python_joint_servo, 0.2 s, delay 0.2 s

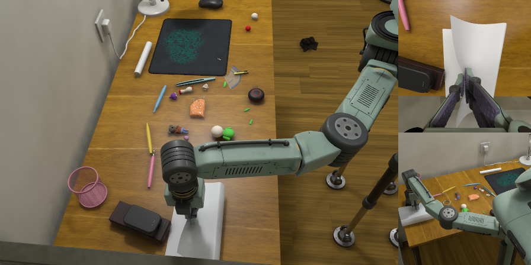R joints -67 94 80 53 -87 -101 -76, 730 436 75, -1 -1 -100, -100 -1 1, 1. Torso joints 543. Camera 615 789 888, 12 -60 -79, -99 -11 -7
arm.servo_j([-1.169, 1.645, 1.389, 0.918, -1.524, -1.769, -1.328])
arm.gripper.move(0.001)
torso.move(0.543)

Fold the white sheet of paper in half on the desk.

arm.servo_j([-1.099, 1.625, 1.398, 0.822, -1.492, -1.735, -1.294])
arm.gripper.move(0.000)
